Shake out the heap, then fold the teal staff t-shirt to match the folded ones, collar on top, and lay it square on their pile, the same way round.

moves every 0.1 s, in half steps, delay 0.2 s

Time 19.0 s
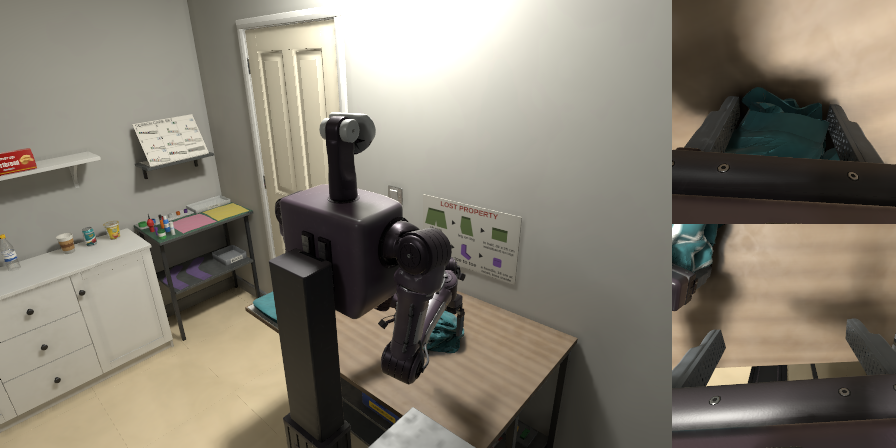C523 R574719546500600500571500429110e531687470 L551774587508600502474500597069e467687561

hold
hold
L500502498500500500492
hold
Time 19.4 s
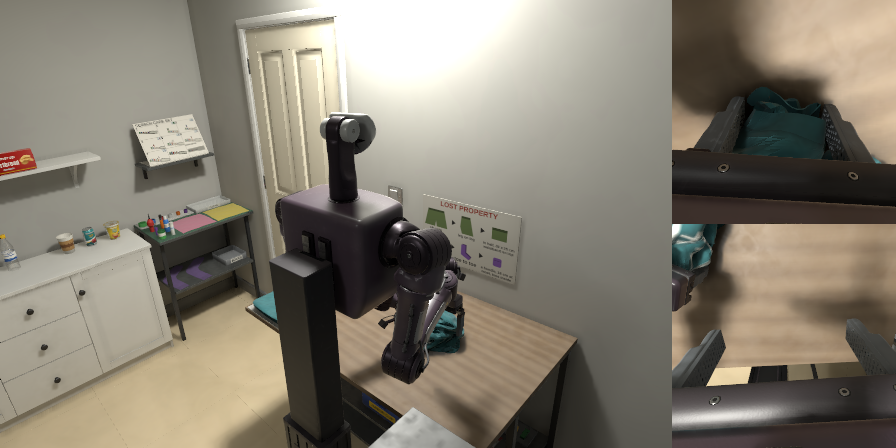C523 R574719546500600500571500429110e531687470 L551774587508600502474500597064e467687561

hold
L498502498500500498490
L498502498500500498490
L499502496500500500494
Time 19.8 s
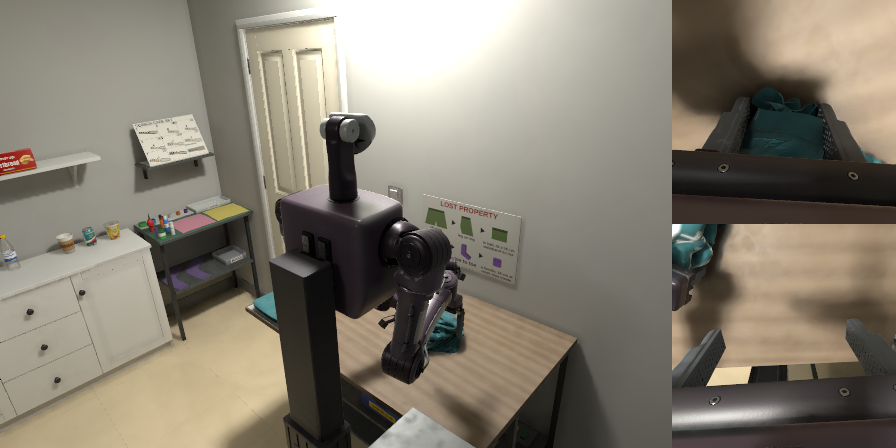C523 R574719546500600500571500429110e531687470 L551774587508600502474500597054e466687561

hold
hold
hold
hold
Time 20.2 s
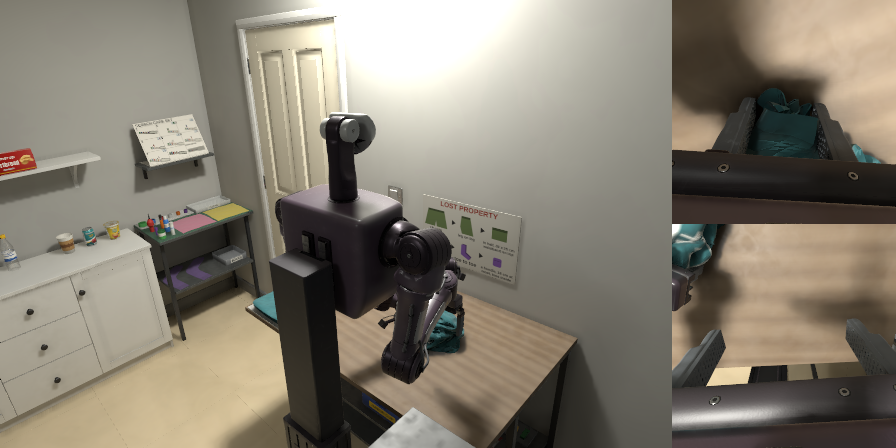C523 R574719546500600500571500429110e531687470 L551774588508600502474500597050e466687561

hold
L500502498500500500490
L500502498500500500490
L498502498500500500493
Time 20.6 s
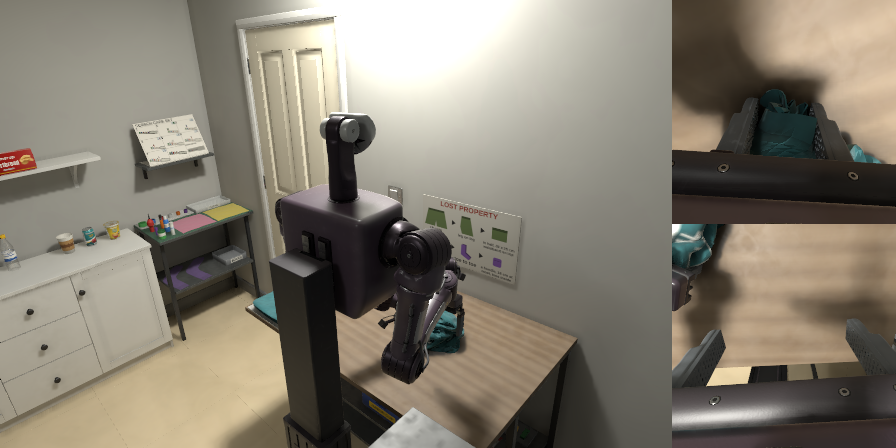C523 R574719546500600500571500429110e531687470 L552774587508600502474500597036e467687561

hold
L498502498500500500490
L498502498500500500490
L500502498500500500493
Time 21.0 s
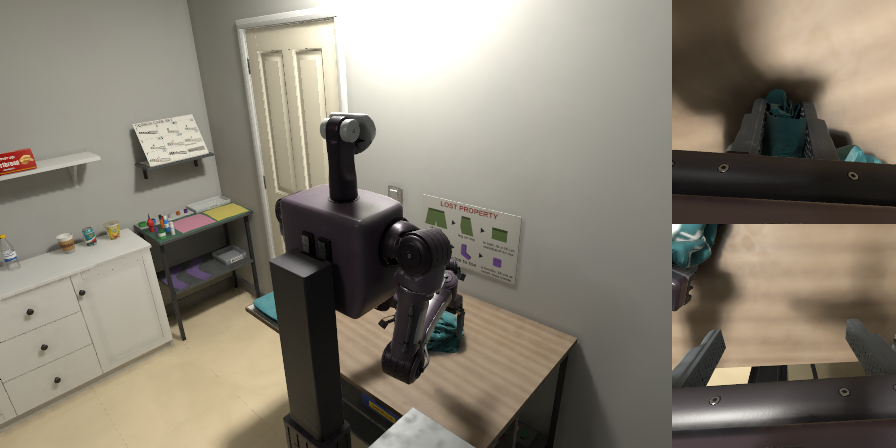C523 R574719546500600500571500429110e531687470 L551774587508600502474500597021e466687561

hold
hold
hold
L500502498500500498493
L500502498500500498493
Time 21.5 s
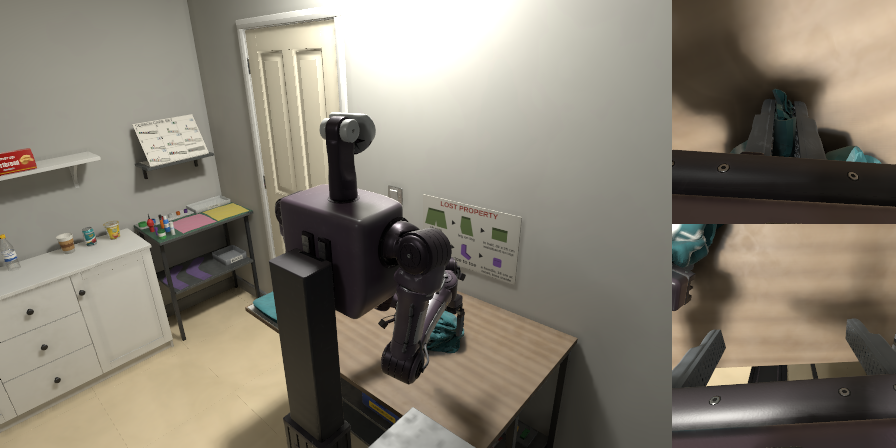C523 R574719546500600500571500429110e531687470 L551774587508600502474500597015e467687561

L498502498500500500495
L498500498500500500495
hold
L500502498
